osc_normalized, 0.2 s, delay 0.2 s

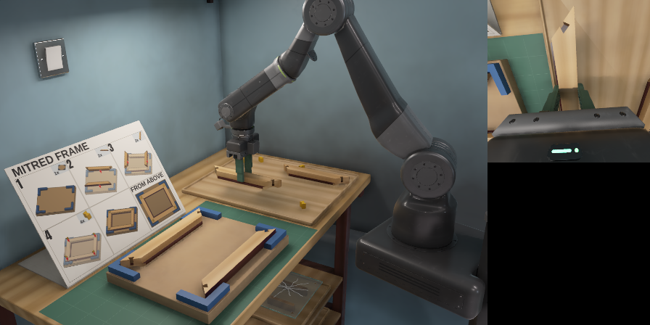R 565 126 909, 0 -1 -100, 25 -97 1, 33. Base. Camera -390 1015 1470, 68 -63 -37, -69 -72 -3

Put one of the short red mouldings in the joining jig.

[-0.176, 0.215, 0.011, 0.000, 0.000, 0.000, 1.00, 0.000, 0.000, 0.000]
